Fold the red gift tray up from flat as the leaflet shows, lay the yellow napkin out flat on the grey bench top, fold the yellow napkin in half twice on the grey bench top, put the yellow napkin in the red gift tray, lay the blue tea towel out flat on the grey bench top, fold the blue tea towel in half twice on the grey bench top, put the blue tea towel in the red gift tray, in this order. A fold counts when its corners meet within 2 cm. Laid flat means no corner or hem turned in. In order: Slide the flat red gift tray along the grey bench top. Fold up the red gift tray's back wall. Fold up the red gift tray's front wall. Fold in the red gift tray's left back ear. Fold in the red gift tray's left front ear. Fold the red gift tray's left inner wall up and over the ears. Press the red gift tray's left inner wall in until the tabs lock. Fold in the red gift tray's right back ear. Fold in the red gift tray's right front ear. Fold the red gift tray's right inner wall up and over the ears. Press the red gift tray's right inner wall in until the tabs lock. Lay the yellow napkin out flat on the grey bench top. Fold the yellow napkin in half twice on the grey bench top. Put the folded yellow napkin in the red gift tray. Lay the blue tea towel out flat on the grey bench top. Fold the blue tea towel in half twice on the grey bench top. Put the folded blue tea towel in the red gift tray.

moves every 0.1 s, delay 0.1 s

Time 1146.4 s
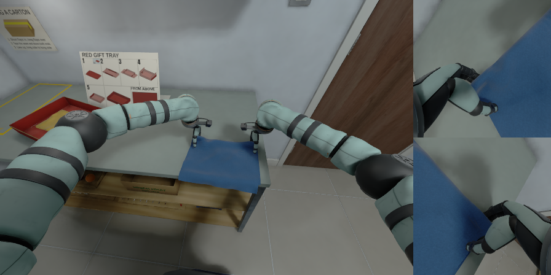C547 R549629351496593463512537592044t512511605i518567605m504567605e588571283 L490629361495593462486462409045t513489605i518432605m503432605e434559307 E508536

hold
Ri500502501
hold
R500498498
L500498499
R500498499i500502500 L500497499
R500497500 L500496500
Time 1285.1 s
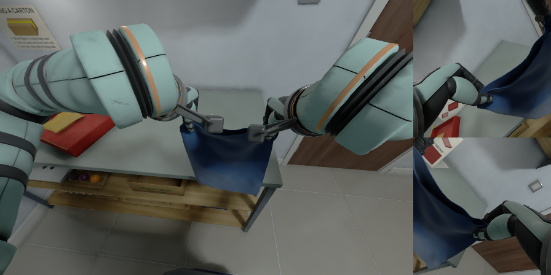C547 R533561304502599513507486599000t512533606i519542605m503542606e605532275 L495557310502599513481513403000t513470606i514457605m504459607e420537303 E508536

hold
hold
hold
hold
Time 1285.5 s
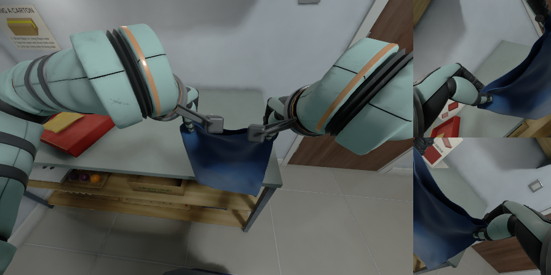C547 R533561304502599513507486599000t512533606i519542605m503542606e605532275 L495557310502599513481513403000t513470606i514457605m504459607e420537303 E508536

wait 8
R499509496 L500509496e496503499
R499520494e501518504 L499520494e495506499
R499524493 L499523494
R499526494 L499525495
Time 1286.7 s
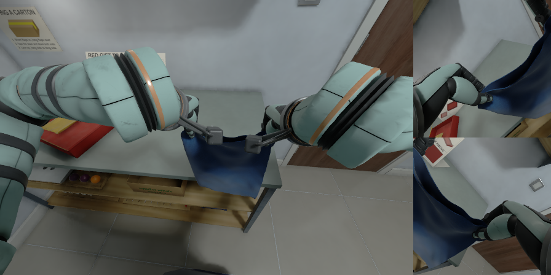C547 R533566304502599514507486599000t512533606i519542605m503542606e605536276 L495563310502599513481513403000t513470606i514457605m504459607e419538303 E508536

R499529496 L500529497
R500535497e501534502 L501535498
R500538498 L501538498
R500537500 L500537498500501500500e499545497
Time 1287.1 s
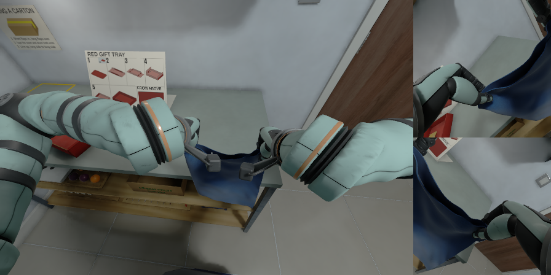C547 R533580302502599513507486599000t512533606i519542605m503542606e605546277 L495576308502599513481513403000t513470606i514457605m504459607e419548304 E508536

R500533504 L500532502
R501527508 L500527507
R501524509 L501524509
R501523511 L502522511
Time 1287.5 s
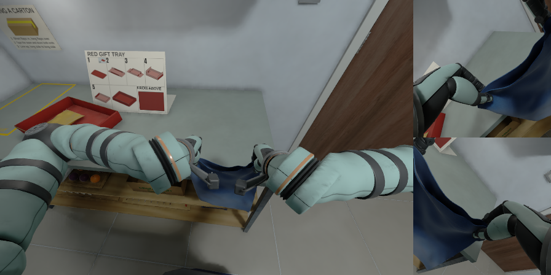C547 R533596305502599513507487599000t512533606i519542605m503542606e606563275 L495593311502599513480513403000t513470606i514457605m504459607e418568301 E508536

R501520518 L503520519
R502518525 L504518527e499530488
R504517528 L504518530
R505516529 L503518530
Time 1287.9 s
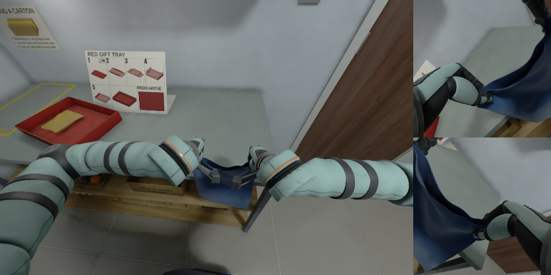C547 R534606314503599513507487599000t512533606i519542605m503542606e606572272 L496602321501599512480512403000t513470606i514457605m504459607e417580297 E508536

R504511526 L503513528
R504506523502500500500 L504508526502500499500
R504504523 L504505525
R504503523502500501500 L504505524502500499500
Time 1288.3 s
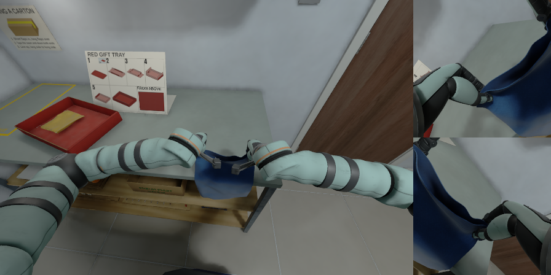C547 R536611325503599514507486599000t512533606i519542605m503542606e605573272 L498608332501599513480513403000t513470606i514457605m504459607e418582296 E508536

R503503523502500501500 L504505524502500499500
R503503523502500500500 L503506525
R502503524502500500500 L503506525502500499500
R502503523502500500500 L503504525
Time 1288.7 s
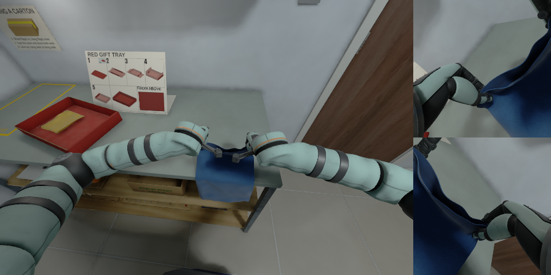C547 R538614337503599516507484598000t512533606i519542605m503542606e603574273 L500612345502599515480515403000t513470606i514457605m504459607e421582297 E508536

R502502521 L503501523
R503501521502500500500 L503499522502500499500
R503500521 L502498521
R503499521 L502498520
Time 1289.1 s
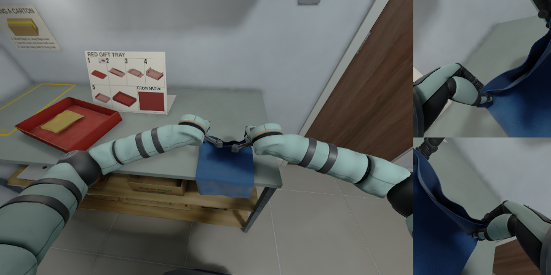C547 R539616347503598517507483598000t512533606i519542605m503542606e599574275 L501614355502599517481517403000t513470606i514457605m504459607e424581298 E508536

R503500521502500500500 L503499521502500500500
R503500521 L503499521
R503500521 L503499521
R502499520e489495508 L503499521502500499500e512493506
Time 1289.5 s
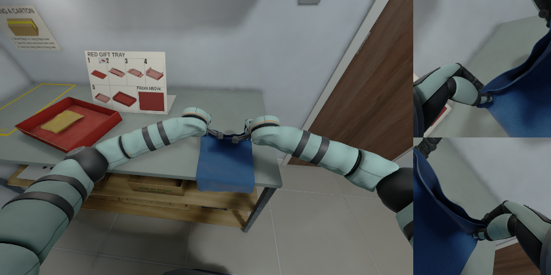C547 R540616356503598519507481598000t512533606i519542605m503542606e597574277 L502614364502598518481518404000t513470606i514457605m504459607e428580300 E508536

R502499520502500500500 L503500521
R501499519 L502499520
R501498511 L501499512
hold
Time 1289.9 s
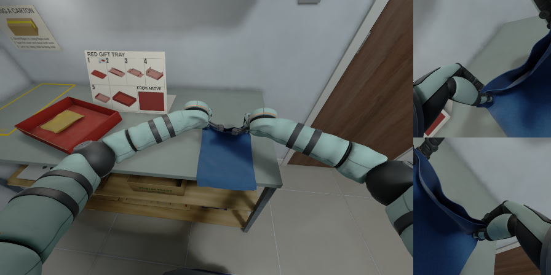C547 R541617366503598520507480598000t512533606i519542605m503542606e591572280 L504615374503598519481519404000t513470606i514457605m504459607e434577302 E508536

R500498499
R500498499501500500500 L500498498501500500500
hold
hold
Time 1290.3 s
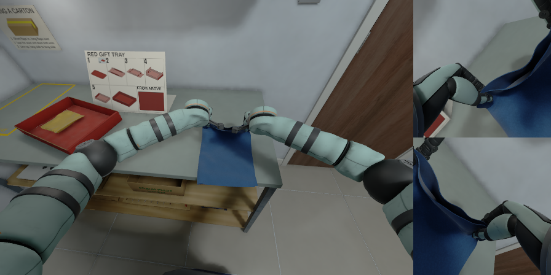C547 R541616367503598521507479598000t512533606i519542605m503542606e591572281 L504615375503598520481520404000t513470606i514457605m504459607e434577302 E508536

hold
hold
R500498498
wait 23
R501498504 L501498505501500500500
R502498508501500500500 L502498511
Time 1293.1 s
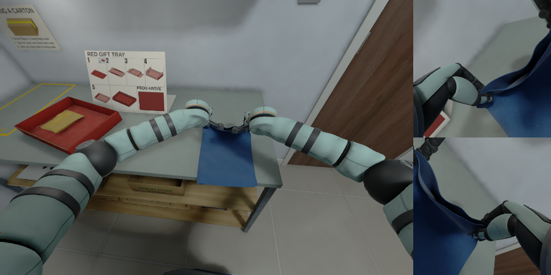C547 R542616367503598521507479598000t512533606i519542605m503542606e591572281 L504615376503598520481521404000t513470606i514457605m504459607e434577302 E508536

R503499509502500500500 L503499512502500500500
R503499509502500500500 L503498511
R503498509502500500500 L503498511502500499500
R502498509503500500500 L504498511502500499500
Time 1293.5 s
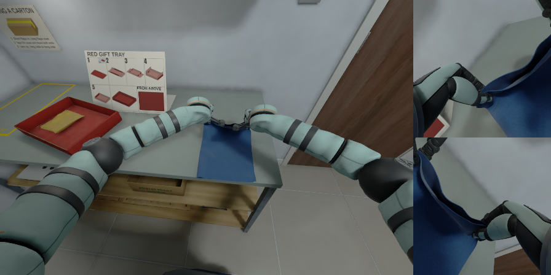C547 R543617371503597523507477597000t512533606i519542605m503542606e590572281 L505615381503598522481522404000t513470606i514457605m504459607e437576303 E508536

R502499510 L504498512502500500500
R502499509502500500500 L503498511502500500500
R501498505 L501498506
L500498501
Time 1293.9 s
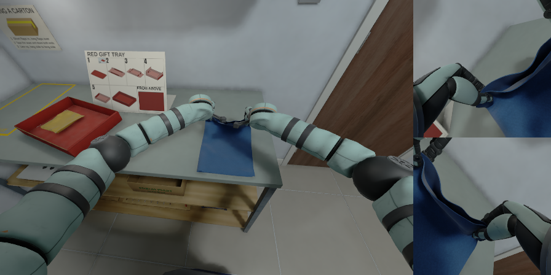C547 R544617376503597525507474596000t512533606i519542605m503542606e587572282 L507615386504597524481524405000t513470606i514457605m504459607e443575303 E508536

hold
R500498498
hold
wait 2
R499494494 L499492493
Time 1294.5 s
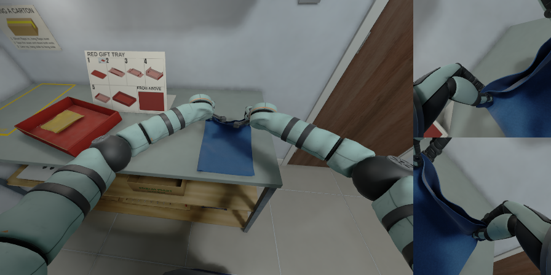C547 R544617376503597526507474596000t512533606i519542605m503542606e587572282 L507615387504597524481525405000t513470606i514457605m504459607e443575303 E508536

R499489490 L498486488
R499487489 L498485487
R499487489 L499486486
R499487489e506493499 L498485486
